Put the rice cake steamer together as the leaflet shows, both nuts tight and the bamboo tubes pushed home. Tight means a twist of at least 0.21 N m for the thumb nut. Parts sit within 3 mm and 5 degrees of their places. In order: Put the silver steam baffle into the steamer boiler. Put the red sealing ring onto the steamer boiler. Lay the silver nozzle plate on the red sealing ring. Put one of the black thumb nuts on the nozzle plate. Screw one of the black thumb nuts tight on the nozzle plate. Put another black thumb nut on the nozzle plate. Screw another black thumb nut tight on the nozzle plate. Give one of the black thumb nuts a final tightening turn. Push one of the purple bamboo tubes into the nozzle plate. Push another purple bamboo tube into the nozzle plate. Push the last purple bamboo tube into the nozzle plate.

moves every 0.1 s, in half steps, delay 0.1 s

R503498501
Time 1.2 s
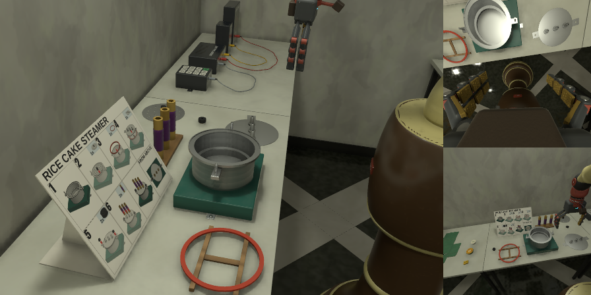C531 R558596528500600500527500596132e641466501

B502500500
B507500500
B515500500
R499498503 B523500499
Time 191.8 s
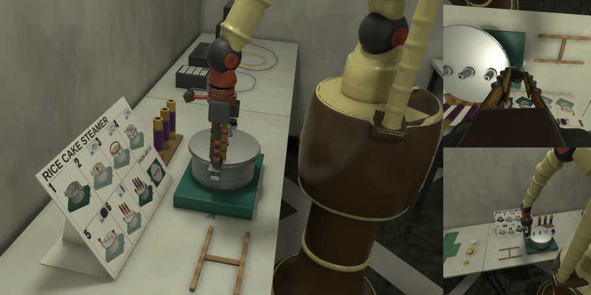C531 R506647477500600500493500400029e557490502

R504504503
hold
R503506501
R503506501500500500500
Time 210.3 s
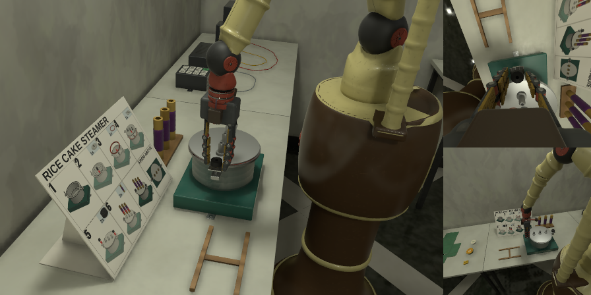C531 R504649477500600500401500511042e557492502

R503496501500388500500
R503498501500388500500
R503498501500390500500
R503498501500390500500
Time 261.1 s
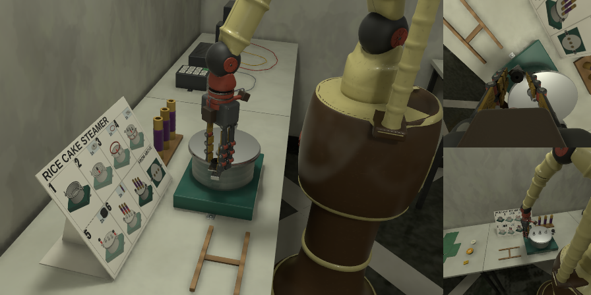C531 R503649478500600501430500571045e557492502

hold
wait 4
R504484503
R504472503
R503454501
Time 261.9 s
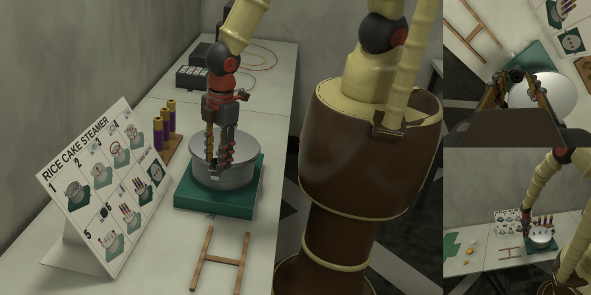C531 R503648478500600501430500571045e558490503

R503444501500500500503
R502434508
R505436522500496500500
R513452550500488500500
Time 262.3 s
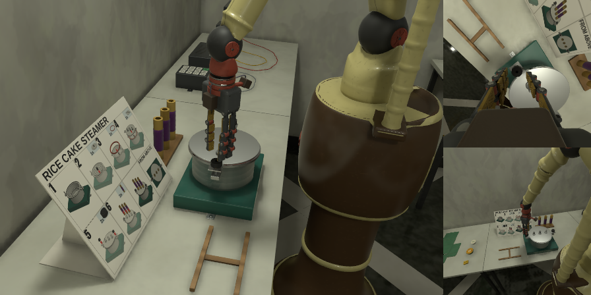C531 R503638478500600501430499571045e563486505

R519472576500480500500
R522488595500478500500
R522498599500476500500
R521498602502476499500
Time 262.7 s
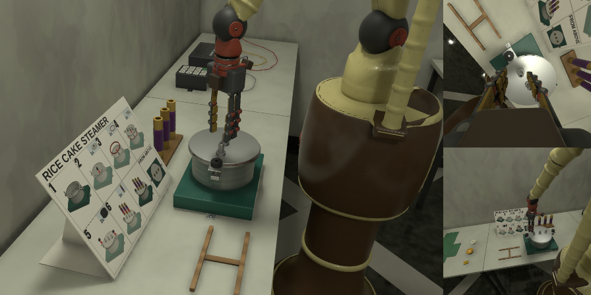C531 R506632491499600500422500563048e569480513

R521494602502476499500
R522494604502476499500
R523498606503476501500
R522498607503474501500
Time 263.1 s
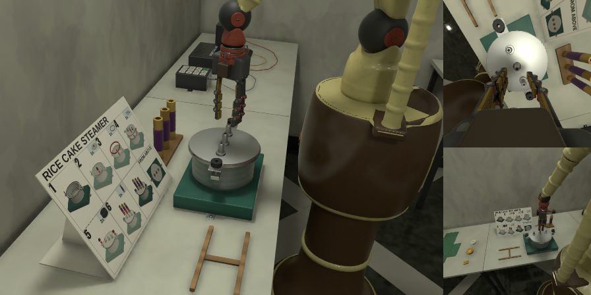C531 R511632514500600499412501547048e574477525

R521498602503476501500
R519504590503478501500
R515514574502480499500
R512526551502486499500
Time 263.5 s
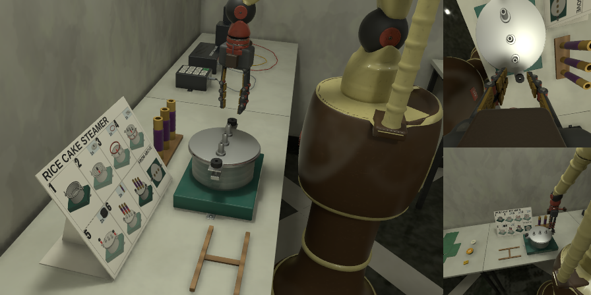C531 R515632533499600499405500532048e575477532

R507534530
R505538513
R505536504
R503530501
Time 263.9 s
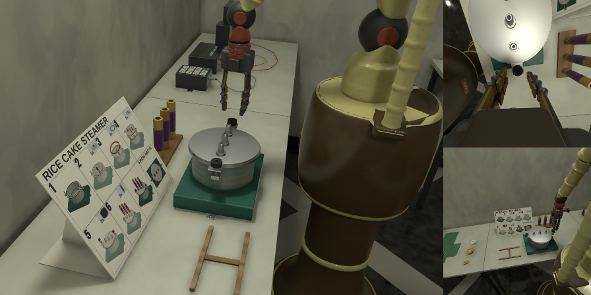C531 R515639539500600499404500527048e571480534

R503522501
hold
R503502501
hold
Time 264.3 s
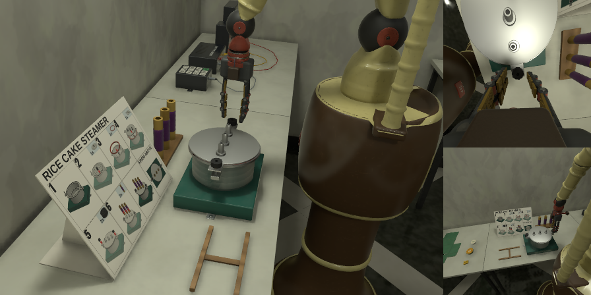C531 R516644539500600500404500527048e567483534

hold
hold
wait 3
R502510499
R501522497
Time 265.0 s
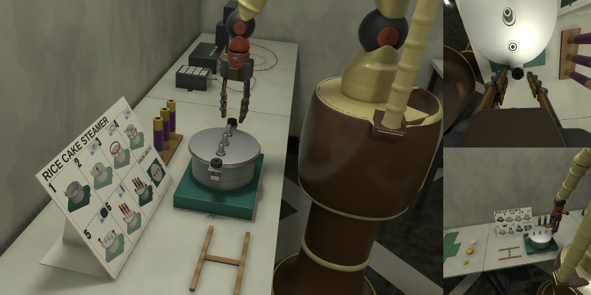C531 R515644539500600500404500527048e566483534

R501526497
R501520502
hold
hold
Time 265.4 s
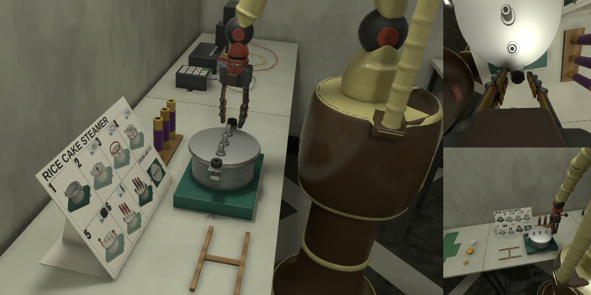C531 R515650538500600500404500527048e562486535

hold
R503498501
hold
hold
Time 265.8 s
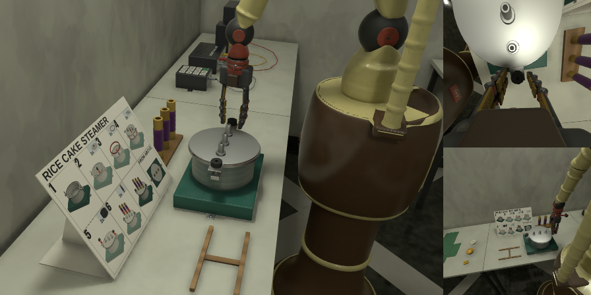C531 R515650538500600500404500528048e562486535

R503496501500500500460
R503496501500500500460
R503496501500500500460
hold
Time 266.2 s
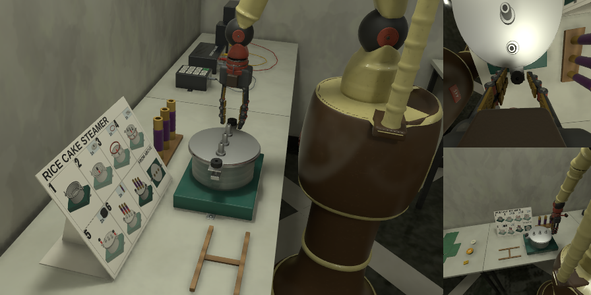C531 R515650538500600500404500528048e562486535

R504498503500500500460
R504498503500500500466
hold
hold
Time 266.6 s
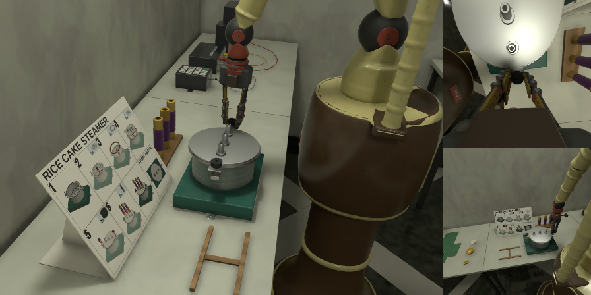C531 R515650538500600500404500528030e562486535

R503498501
hold
hold
hold
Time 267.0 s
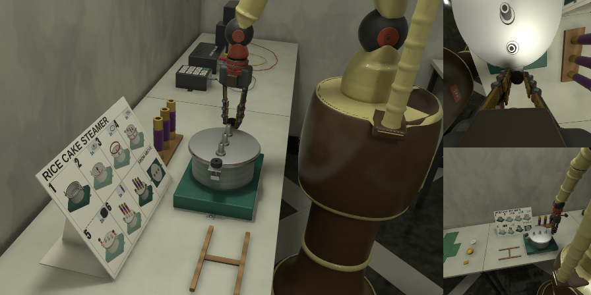C531 R515650538500600500404500528029e562486535

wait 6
R503496501
hold
hold
hold
hold
R503496501500506500500
R503496501500518500500
R503496501500530500500
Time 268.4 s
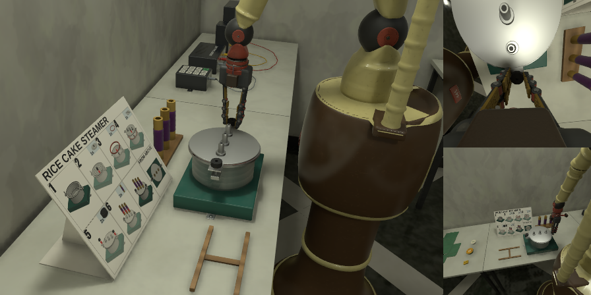C531 R515650538500600500404500530029e562486534

R504496503500530500500
R504496503500522500500
R504496503500516500500
R503496501500512500500
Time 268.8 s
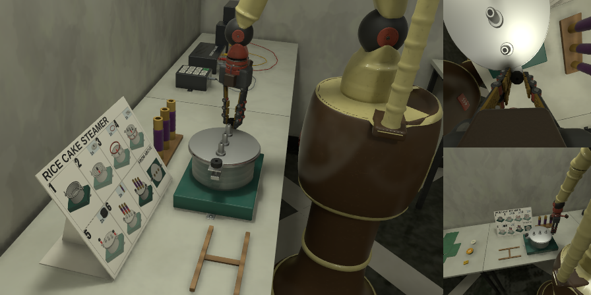C531 R515650539500600500412500547029e562486535

R503496501500512500500
R503496501500512500500
R503496501500512500500
R503496501498512501500
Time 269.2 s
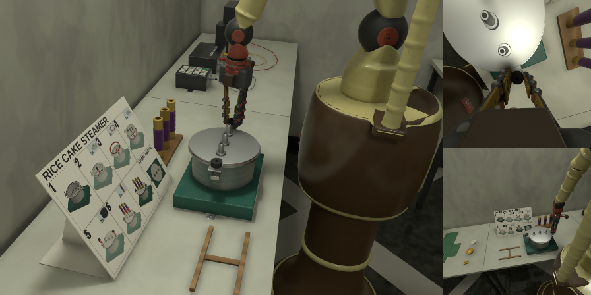C531 R515650539500600500415500552029e562486534

R503496501498512501500
R503496501500514500500
R503496501500514500500
R504496503500512500500
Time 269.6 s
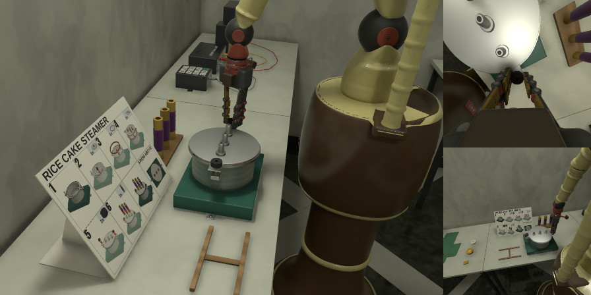C531 R515650539500600500419500559029e562486535

R504496503500512500500
R504496503500512500500
R503496501500512500500
R503496501500512500500
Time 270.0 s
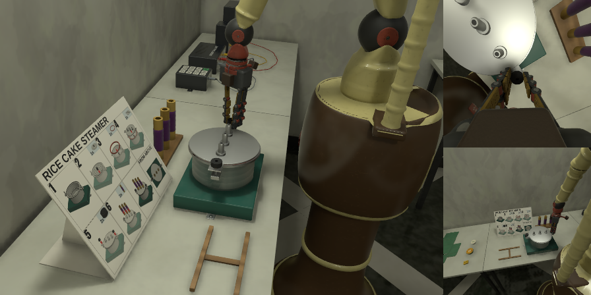C531 R515650539500600500424500565029e562486535

R503496501500512500500
R503496501500512500500
R503496501500518500500
R503496501500526500500
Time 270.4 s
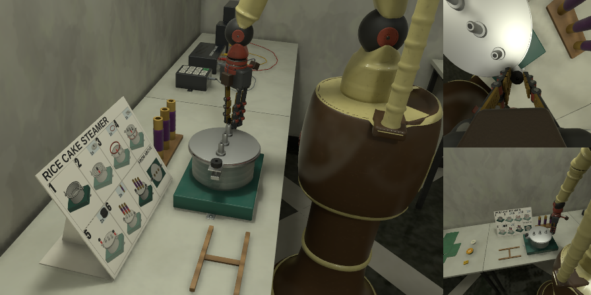C531 R515650539500600500429500571029e562486535

R503496501500532500500
R503496501500534500500
R503496501500534500500
R503496501500534500500
